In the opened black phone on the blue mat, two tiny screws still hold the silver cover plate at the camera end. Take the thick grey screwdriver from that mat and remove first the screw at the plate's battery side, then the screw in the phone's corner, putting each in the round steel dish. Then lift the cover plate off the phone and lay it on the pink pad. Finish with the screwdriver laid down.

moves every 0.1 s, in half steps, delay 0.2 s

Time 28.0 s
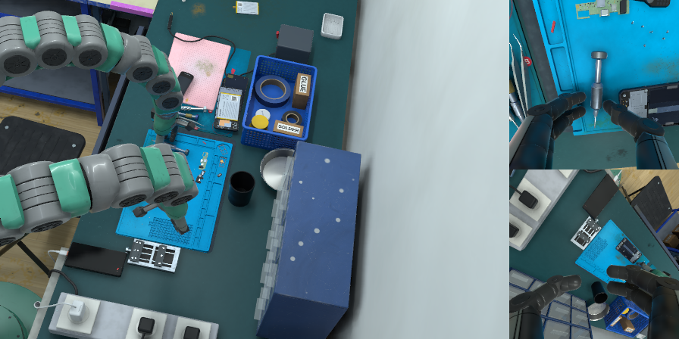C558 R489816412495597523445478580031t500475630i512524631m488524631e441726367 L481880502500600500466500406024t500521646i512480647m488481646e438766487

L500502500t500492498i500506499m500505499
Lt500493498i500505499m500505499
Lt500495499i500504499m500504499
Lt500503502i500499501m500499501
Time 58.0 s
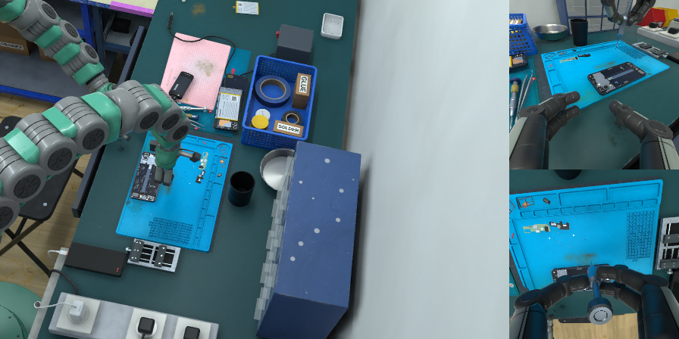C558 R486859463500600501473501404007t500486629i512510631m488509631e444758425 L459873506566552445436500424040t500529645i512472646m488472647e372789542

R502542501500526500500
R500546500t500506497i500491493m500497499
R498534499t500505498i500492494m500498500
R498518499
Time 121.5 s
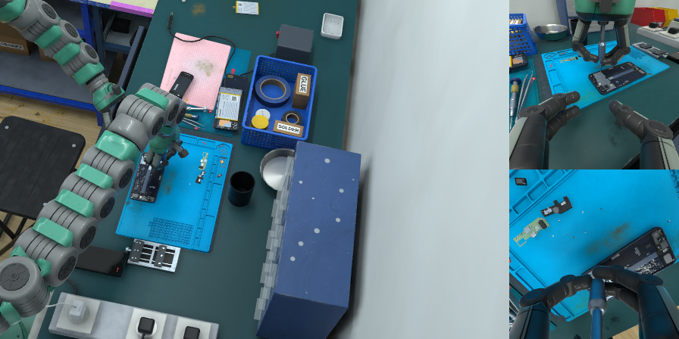C558 R482876483499600499435499424001t500490629i512506631m488510631e454801428 L459873506566551445436500424040t500529645i512472646m488472647e372789542

R500498500t500493500i500509500m500506499
Ri500508500
Rt500498500i500503500m500503500
R500502500m500501500
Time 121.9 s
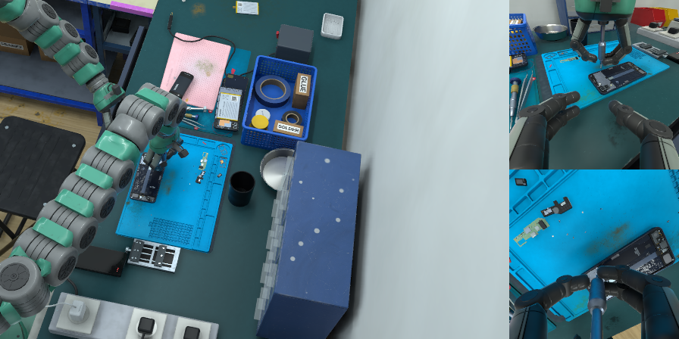C558 R482876483499600499435499424014t500484630i512514630m488515630e454801428 L459873506566552445436500424040t500529645i512472646m488472647e372789542

hold
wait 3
R502500501500510500500
R502500501500538500500
R501500498501564498500
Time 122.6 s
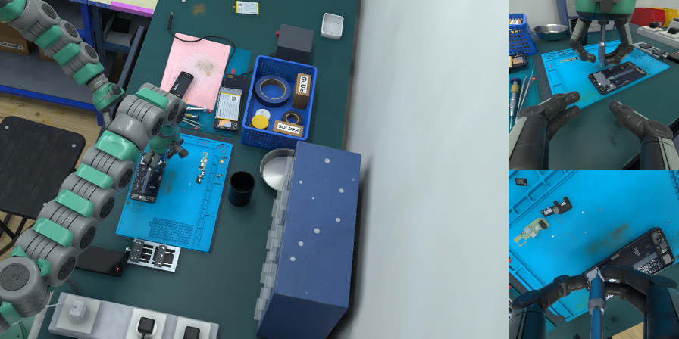C558 R482876483499600499435499424016t500483629i512516630m488516630e454801428 L459873506566552445436500424040t500529645i512472646m488472647e372789542

R500500497500574497500
R500500497498574499500
R500502497500574500500
R500502497500574500500
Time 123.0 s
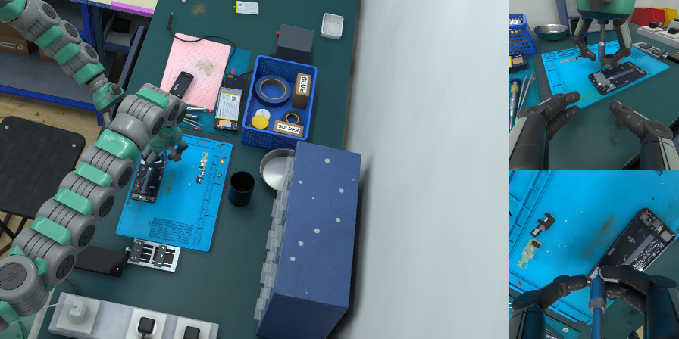C558 R483875483500600499411500455016t500483629i512516630m488516630e454799428 L459873506566551445436500424040t500529645i512472646m488472647e372789542

R503502497498574499500
R501502496498574499500
R498502496498574499500
R498500499500574497500
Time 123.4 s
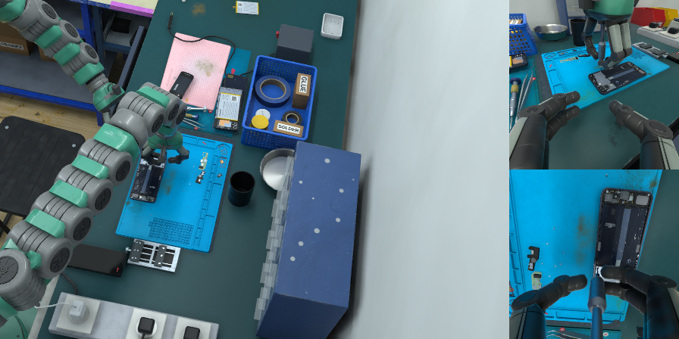C558 R483875482500600499400500509016t500483629i512516630m488516630e453794429 L459873506566551445436500424040t500529645i512472646m488472647e372789542

R498500499498574499500
R497502497498574499500
R498502499500574497500
R496500499500572497500
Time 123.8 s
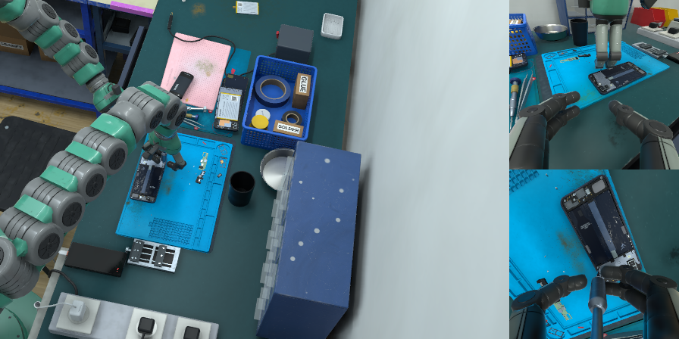C558 R482876482499600499424500565016t500483629i512516630m488516630e450786432 L459873506566551445436500424040t500529645i512472646m488472647e372789542

R497502497498572499500
R497502500498574499500
R497504500498574499500
R497502497498574499500
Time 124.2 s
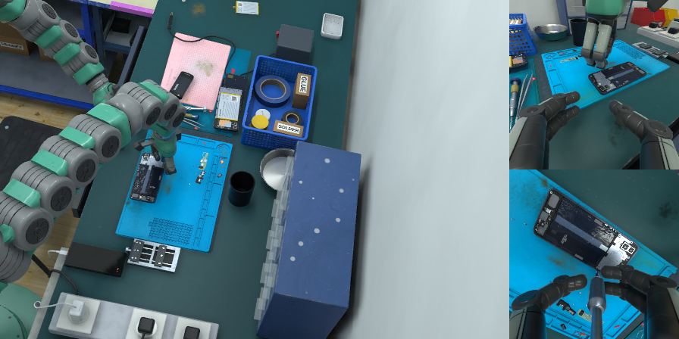C558 R482875481499600499462501593016t500483629i512516630m488516630e448781435 L459873506566551445436500424040t500529645i512472646m488472647e372789542

R497502500498574499500
R499502502498574499500
R497502503498574499500
R499504502498574499500
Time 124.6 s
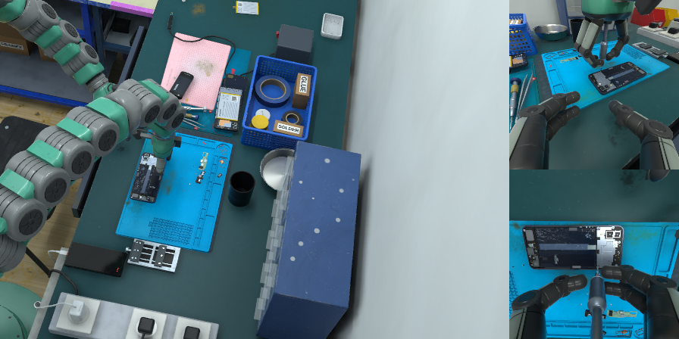C558 R481876481499600499524502597016t500483629i512516630m488516630e446778437 L459873506566552445436500424040t500529645i512472646m488472647e372789542

R497504503500572497500
R499504502500574497500
R499504502498574499500
R497504503498574499500
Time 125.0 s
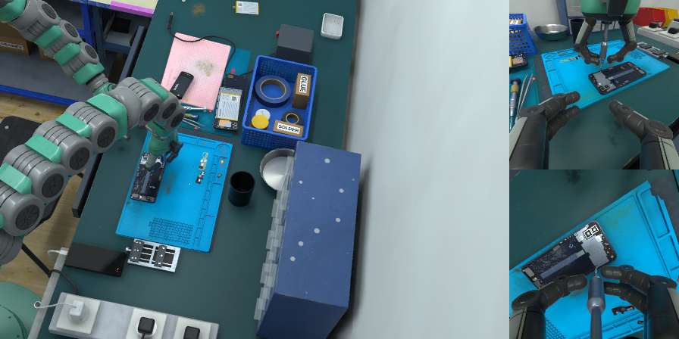C558 R481876481499600499571501571016t500483629i512516630m488516630e445777439 L459873506566551445436500424040t500529645i512472646m488472647e372789542

R499504504498574499500
R499504504498574499500
R502504501498574499500
R500504503500574500500
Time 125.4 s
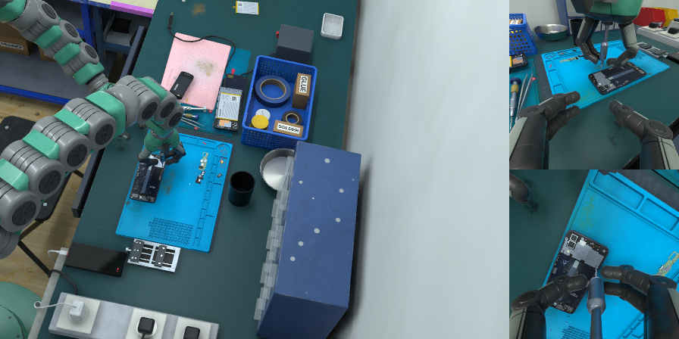C558 R480876482499600499596501529016t500483629i512516630m488516630e445776440 L459873506566552445436500424040t500529645i512472646m488472647e372789542

R502506504500574500500
R503506503498572499500
R502506501498574499500
R502506501498574499500
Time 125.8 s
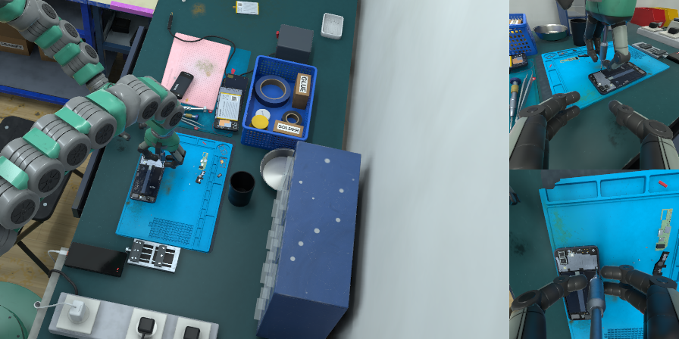C558 R480876483499600499597501475016t500483629i512516630m488516630e445776440 L459873506566552445436500424040t500529645i512472646m488472647e372789542

R503506503498574499500
R504506501498574499500
R504506501500574497500
R503506503500574497500
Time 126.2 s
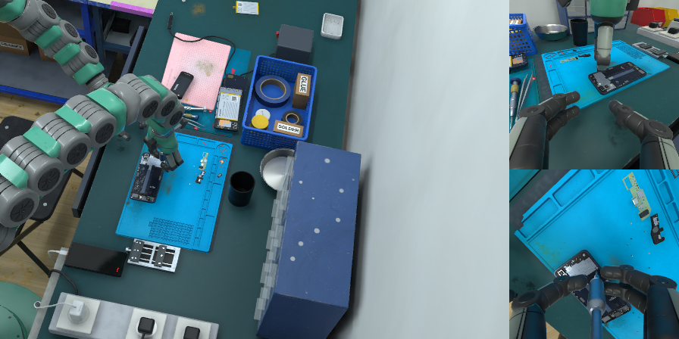C558 R481876483499600499564500423016t500483629i512516630m488516630e445777441 L459873506566552445436500424040t500529645i512472646m488472647e372789542

R504506501500574500500
R504504498500574500500
R504504498498574499500
R503506500498574499500
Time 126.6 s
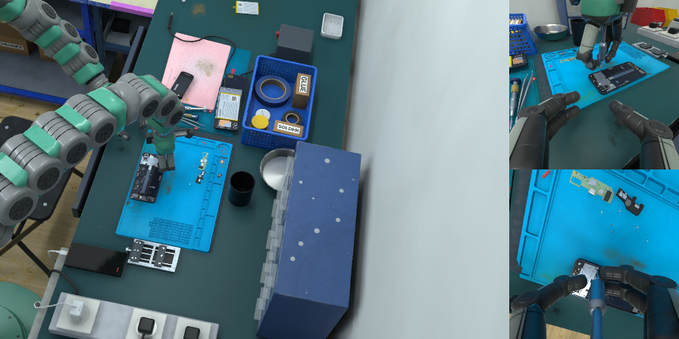C558 R481876484499600499521500402016t500483629i512516630m488516630e445777442 L459873506566552445436500424040t500529645i512472646m488472647e372789542

R506506499498574499500
R504506498500562497500
R504506498501534498500
R501506498500510500500
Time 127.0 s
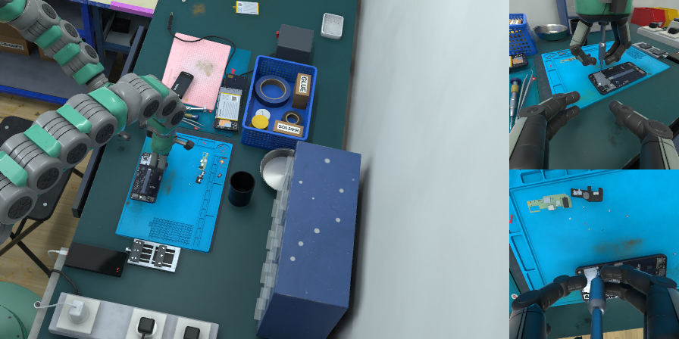C558 R482876484499600499467499406016t500483629i512516630m488516630e445777442 L459873506566551445436500424040t500529645i512472646m488472647e372789542

hold
hold
Rt500505500i500496500m500496500
Rm500495500
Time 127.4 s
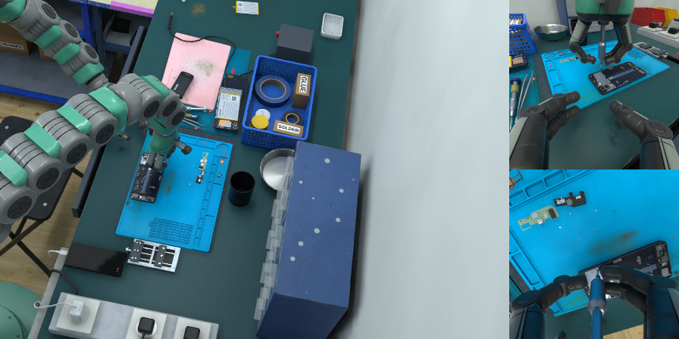C558 R482876483499600499452499412016t500483629i512516630m488516630e445777442 L459873506566552445436500424040t500529645i512472646m488472647e372789542

R500504500t500505500i500495500
Rt500503500i500495500m500495500
Rt500503500i500495500m500501500
Rt500498500i500495500m500501500
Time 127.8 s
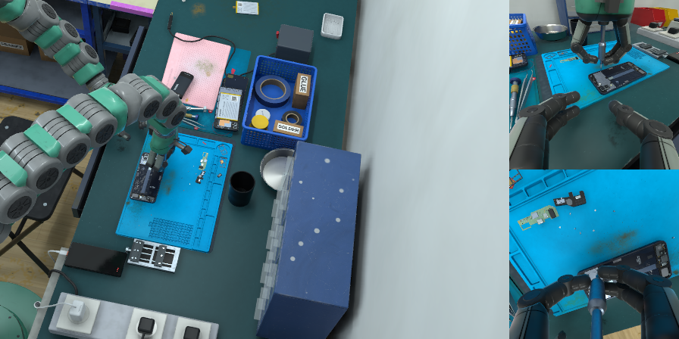C558 R482876483499600499452499412007t500488629i512512630m488513631e445777442 L459873506566552445436500424040t500529645i512472646m488472647e372789542

R502506501500488500500i500495500
R500506500500460500500t500500499i500500499m500499499
R497506500500438500500t500504499i500500499m500497499
R497504500502430501500t500504498i500500498m500496498
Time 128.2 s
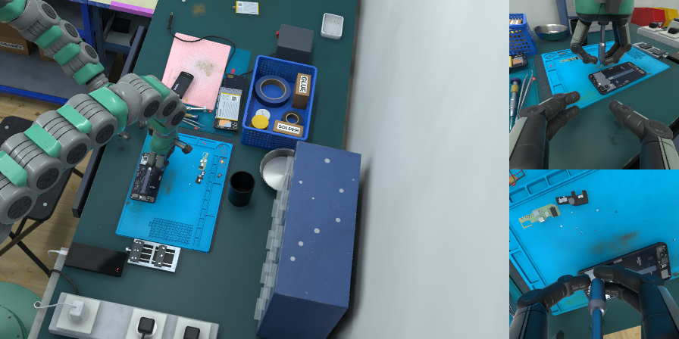C558 R482876483499600499463499407006t500487629i512507631m488513631e445777442 L459873506566552445436500424040t500529645i512472646m488472647e372789542

R498504499502428501500i500499499m500497499
R498506499500426500500t500503499i500498499
R498506499500426500500
R498506499500428500500
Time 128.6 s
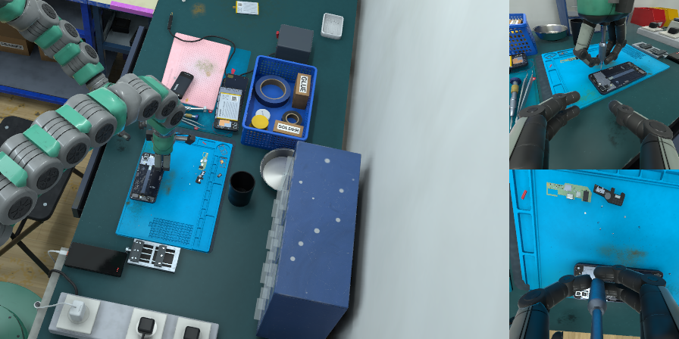C558 R481876484500600499514499401003t500489629i512508630m488511630e445776442 L459873506566552445436500424040t500529645i512472646m488472647e372789542

R498506496502428501500i500498499m500497499
R498506496500426503500
R499506494499426502500
R499506494500428500500
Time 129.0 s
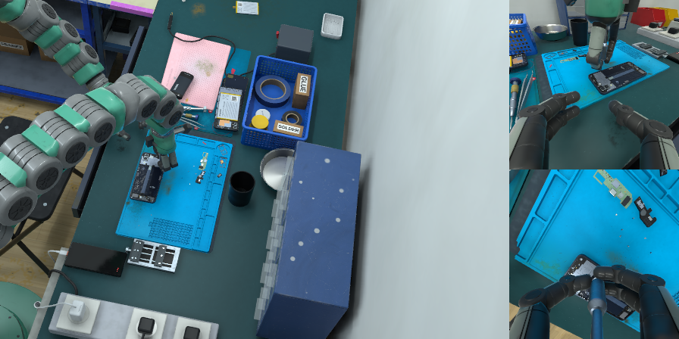C558 R480876483499600499562500421002t500489629i512507630m488511631e445776441 L459873506566552445436500424040t500529645i512472646m488472647e372789542

R501506496500428500500
R501506496500428500500
R501508496500426503500
R501508496500426503500
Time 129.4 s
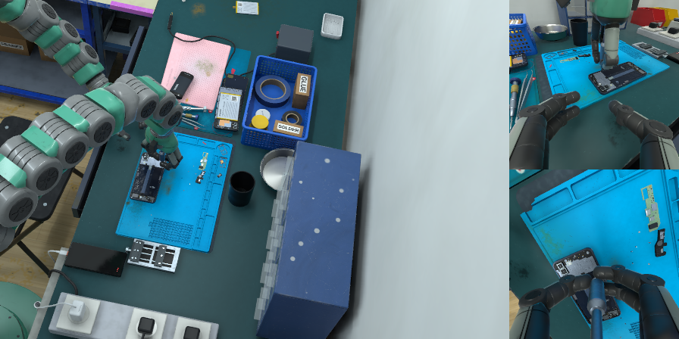C558 R480876483500600499590500456002t500489630i512507630m488511631e444776441 L459873506566552445436500424040t500529645i512472646m488472647e372789542

R501508496500428500500
R502508494500428500500
R502508494500438500500t500504498
R501508496500464500500
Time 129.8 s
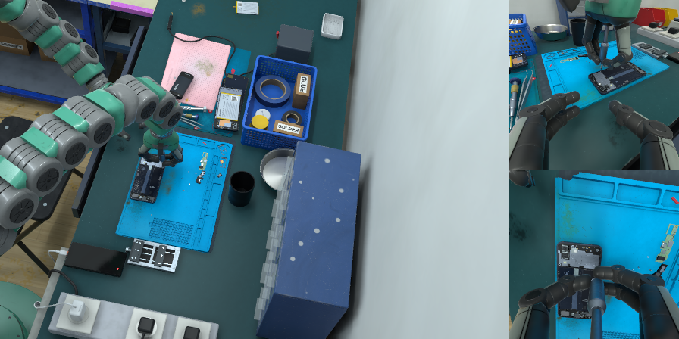C558 R480876482500600499600500507002t500489630i512507630m488511631e444776440 L459873506566551445436500424040t500529645i512472646m488472647e372789542

hold
hold
R503508497499476502500
R503506497499452502500
